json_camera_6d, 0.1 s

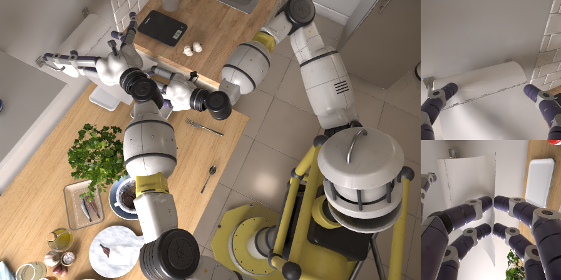R -269 -232 1199, -89 -33 31, 13 49 86, 0, tips 30 -8 236, 29 16 236, -29 13 236, -29 -12 235. L -411 -357 1070, -65 -66 39, 76 -55 34, 202, tips 29 159 208, 29 -164 206, -29 -80 236, -29 80 235. Camera 1295, 11 -39 -91
{"right": {"position": [-0.269, -0.232, 1.199], "rotation": [0.435, -0.811, 0.392, 0.127, 0.487, 0.864], "gripper": 0.000, "thumb": [0.030, -0.008, 0.236], "index": [0.029, 0.016, 0.236], "middle": [-0.029, 0.013, 0.236], "ring": [-0.029, -0.012, 0.235]}, "left": {"position": [-0.411, -0.357, 1.070], "rotation": [0.010, -0.514, -0.858, 0.762, -0.551, 0.339], "gripper": 0.202, "thumb": [0.029, 0.159, 0.208], "index": [0.029, -0.164, 0.206], "middle": [-0.029, -0.080, 0.236], "ring": [-0.029, 0.080, 0.235]}}

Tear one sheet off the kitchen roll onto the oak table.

{"right": {"position": [-0.269, -0.232, 1.199], "rotation": [0.435, -0.811, 0.393, 0.128, 0.487, 0.864], "gripper": 0.000, "thumb": [0.029, 0.009, 0.228], "index": [0.029, -0.009, 0.225], "middle": [-0.029, -0.011, 0.225], "ring": [-0.029, 0.011, 0.225]}, "left": {"position": [-0.414, -0.357, 1.075], "rotation": [0.006, -0.511, -0.859, 0.765, -0.551, 0.333], "gripper": 0.202, "thumb": [0.029, 0.159, 0.208], "index": [0.029, -0.163, 0.206], "middle": [-0.029, -0.080, 0.235], "ring": [-0.029, 0.081, 0.235]}}
